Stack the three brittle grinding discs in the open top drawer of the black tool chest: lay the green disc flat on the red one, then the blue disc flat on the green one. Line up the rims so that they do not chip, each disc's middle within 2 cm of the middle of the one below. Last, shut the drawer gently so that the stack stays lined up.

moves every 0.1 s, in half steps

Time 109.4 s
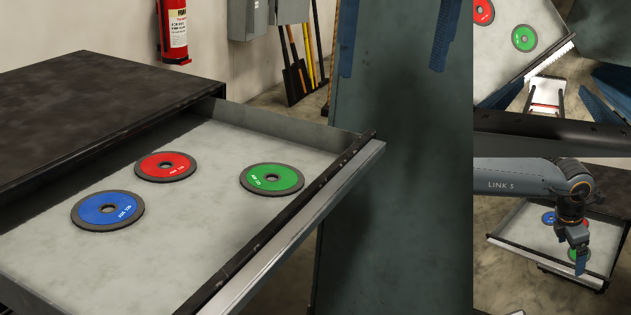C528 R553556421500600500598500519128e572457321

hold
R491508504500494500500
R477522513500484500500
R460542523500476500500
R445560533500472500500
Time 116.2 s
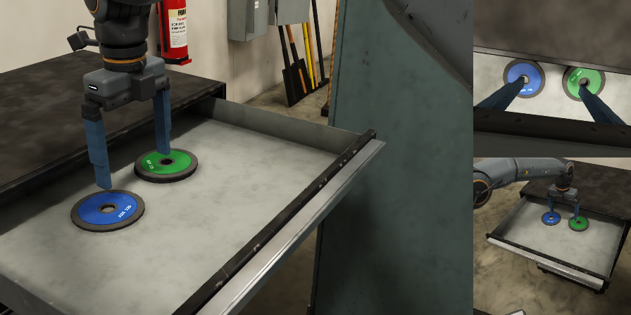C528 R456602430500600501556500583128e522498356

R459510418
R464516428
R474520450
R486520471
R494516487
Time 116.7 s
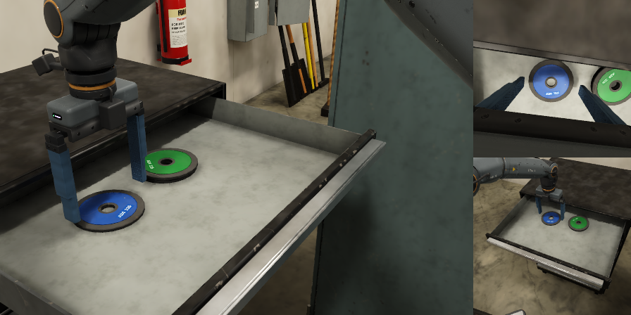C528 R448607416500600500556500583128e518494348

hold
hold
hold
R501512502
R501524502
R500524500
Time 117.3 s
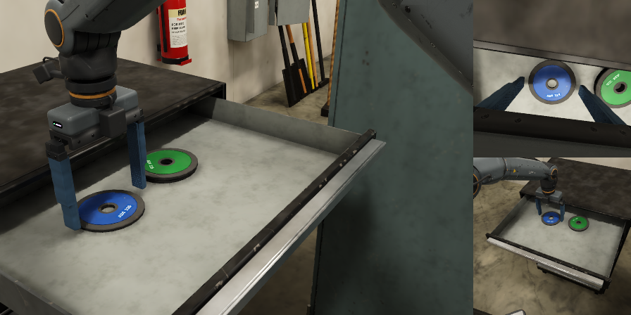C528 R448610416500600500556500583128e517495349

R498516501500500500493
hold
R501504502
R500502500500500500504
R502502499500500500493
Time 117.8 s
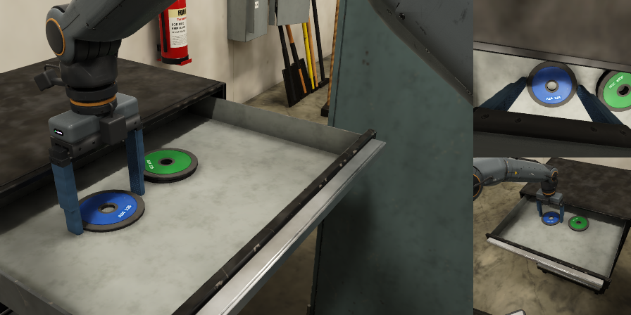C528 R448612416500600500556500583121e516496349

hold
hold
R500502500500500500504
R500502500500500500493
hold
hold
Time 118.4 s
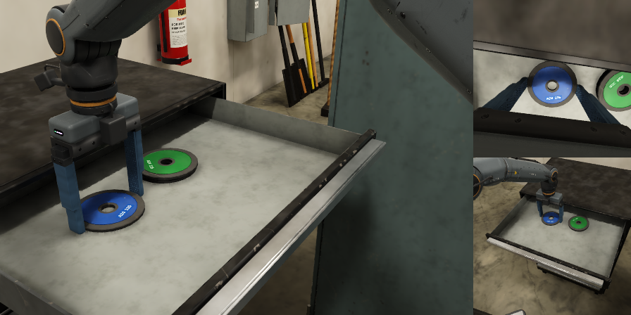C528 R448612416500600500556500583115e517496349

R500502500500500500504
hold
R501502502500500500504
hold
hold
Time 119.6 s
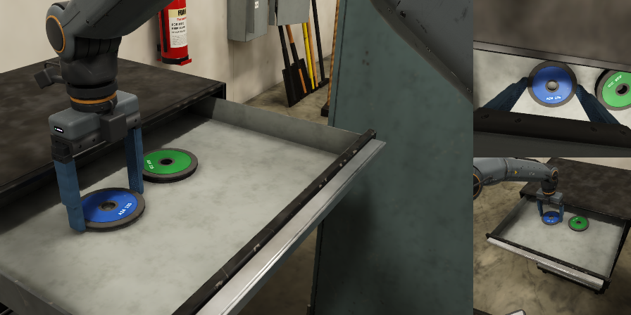C528 R448610417500600500556500583114e517496349

R516448534
R532452563
R544470583
R548488592
R547500591
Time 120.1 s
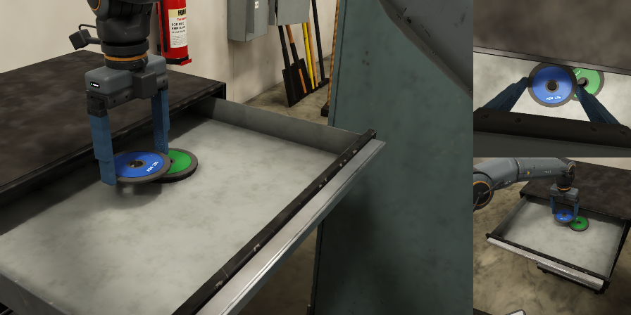C528 R458602436500600499556501583114e522499357

R544502585
R538510573
R529522557
R517528536
R510528517
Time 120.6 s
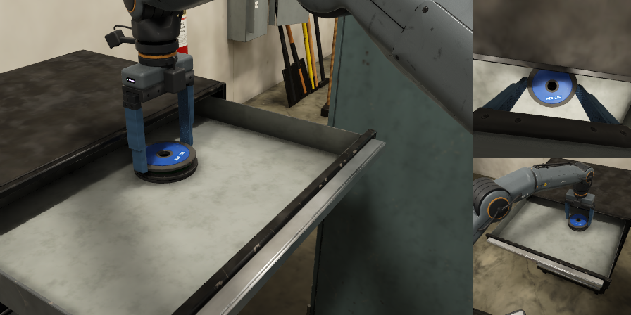C528 R466606452500600500556500583114e524510367

R503518505
R500512500
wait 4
R502502499500500500514
hold
hold
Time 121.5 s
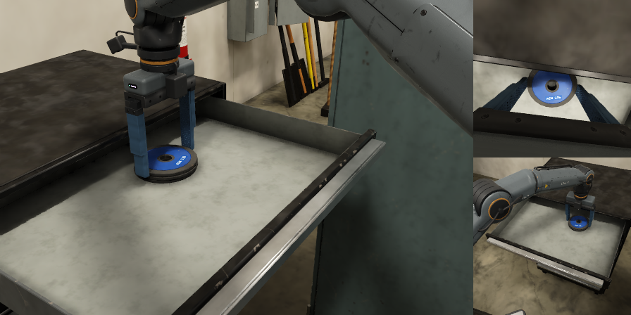C528 R467608452500600500556500583114e524511367

hold
hold
hold
R500496500
R500480500
R502460499
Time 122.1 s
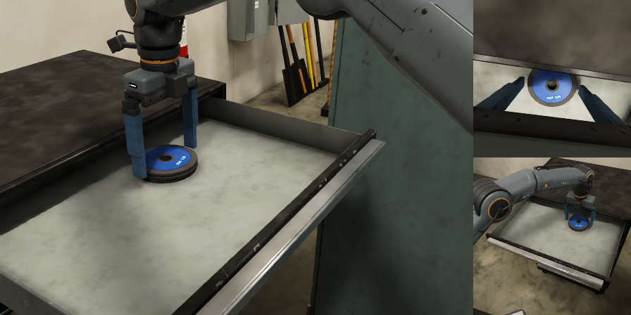C528 R467607452500600500556500583128e525510367

R518440487
R540430472
R565440459
R580460449
R588478443
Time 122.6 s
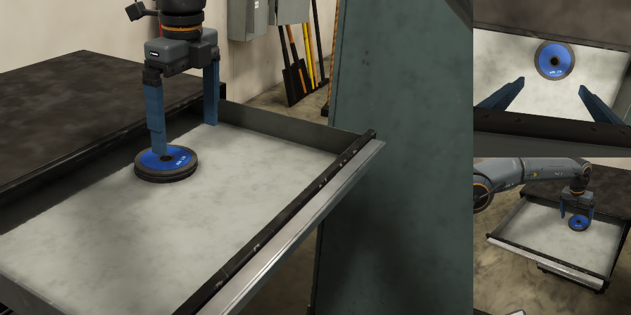C528 R480592443500600500556500583128e534490358

R590488438
R593496439
R593496439
R591498440
R590498442
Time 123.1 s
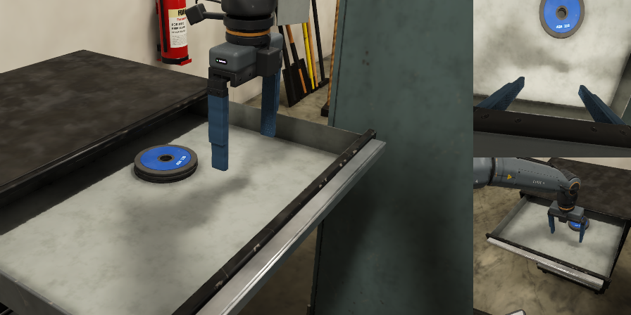C528 R505591426499600501556500583128e549471343

R592500441
R589502440
R592502441
R591502444
R589508445
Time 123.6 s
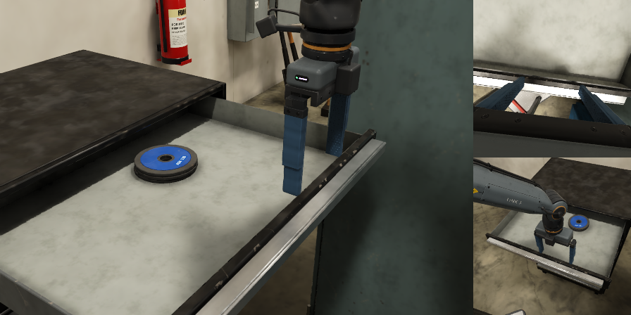C528 R530591410499600501556500583128e562460329

R582520448
R556546465
R524566484
R498560501
R490536507
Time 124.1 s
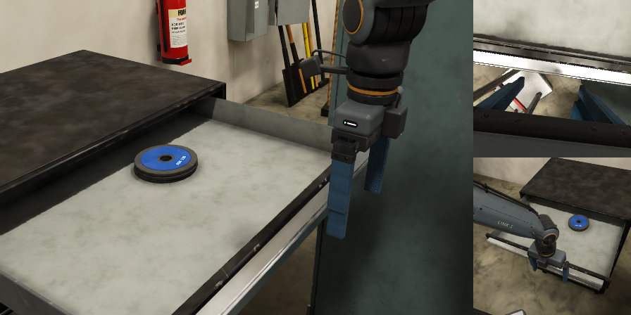C528 R542603403500600500556500583128e565460329

R490518507
hold
hold
hold
R490500507
R480500514
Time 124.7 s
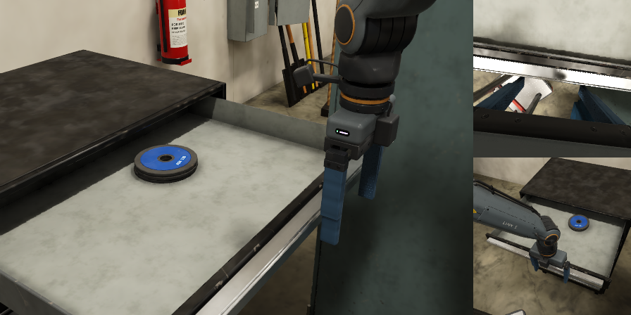C528 R540606404500600500556500583128e564462332

R471500518
R466500522
R449500533
R437500540
R424498549
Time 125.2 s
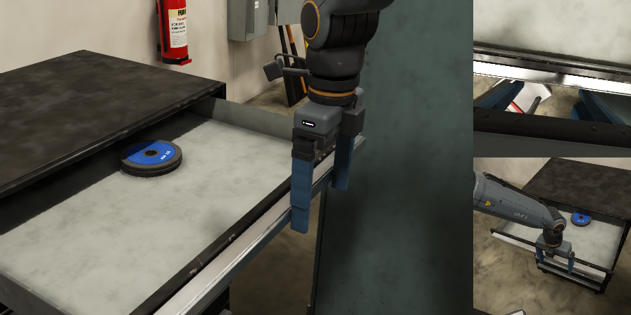C528 R529606411500600500556500583127e558465337

R414498556
R407498561
R405496562
R406496564
R406496564
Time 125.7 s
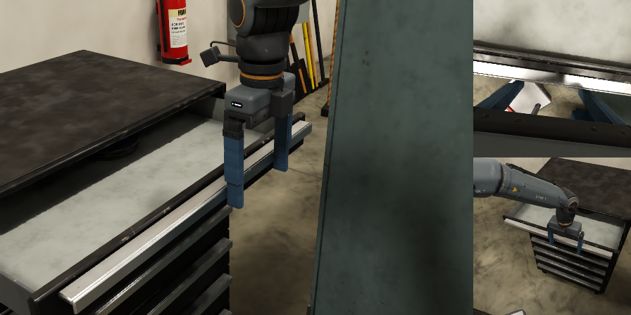C528 R506605427501600499556501583128e546476349

R408496563
R408496563
R413496563
R422496559
R433498549
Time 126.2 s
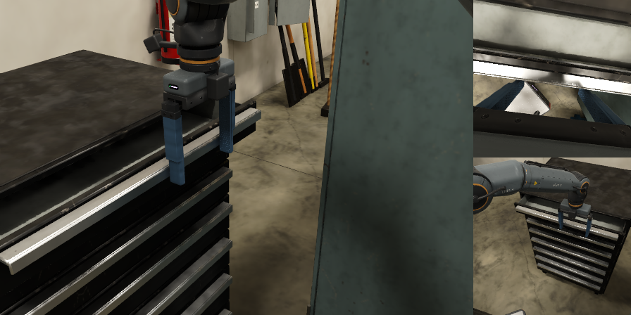C528 R482605442501600499556501583128e534493360

R442500541
R453502531
R465502523
R476502516
R485502511
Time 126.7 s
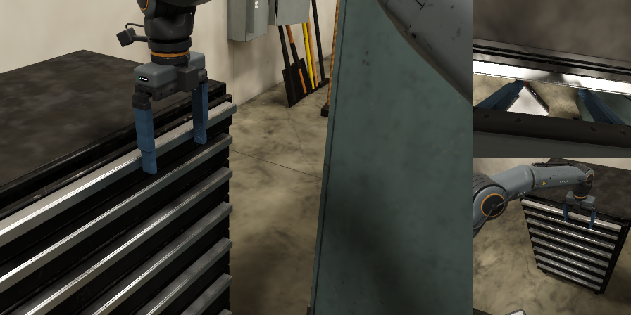C528 R471605450500600500556500583128e527505365

R490502507
R494502505
R496500502
hold
hold
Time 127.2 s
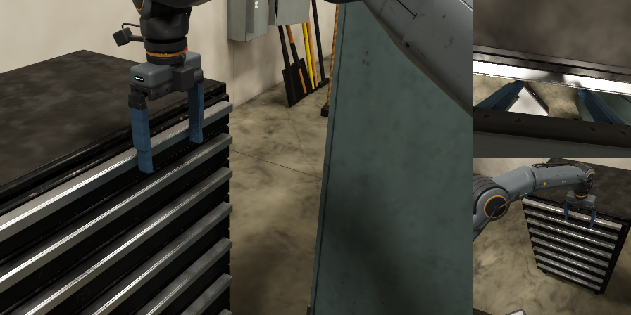C528 R470605451500600500556500583128e526507366

R514500491
R530498479
R545480470
R555464466
R551448467
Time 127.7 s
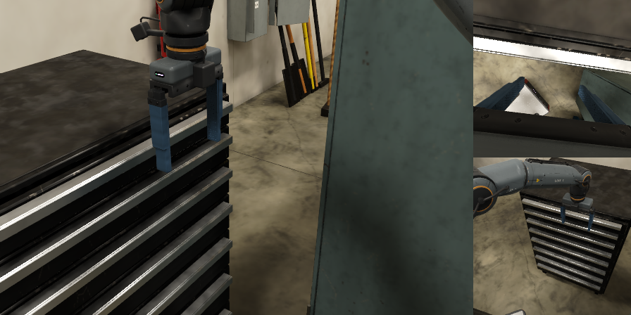C528 R480600444500600500556500583128e532495361

R540444472
R526452481
R519466489
R509482496
hold
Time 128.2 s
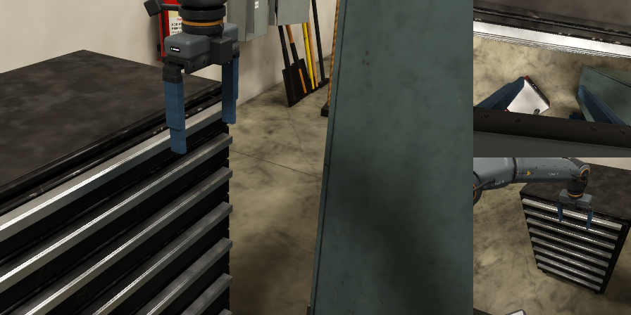C528 R486590441500600500556500583128e538485355

R500500500
hold
hold
hold
hold
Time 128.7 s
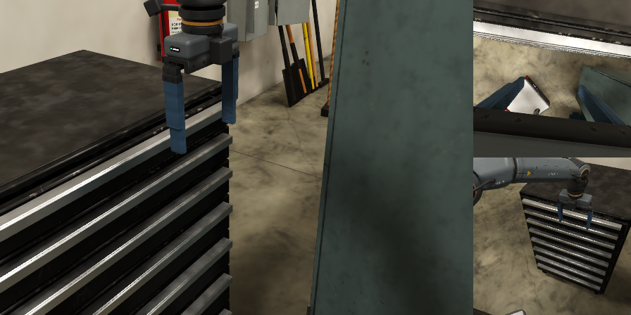C528 R486590441500600500556500583128e538485355

hold
hold
hold
hold
hold
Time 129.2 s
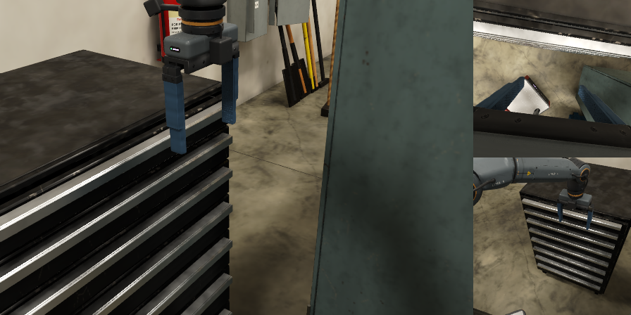C528 R486590441500600500556500583128e538485355

done
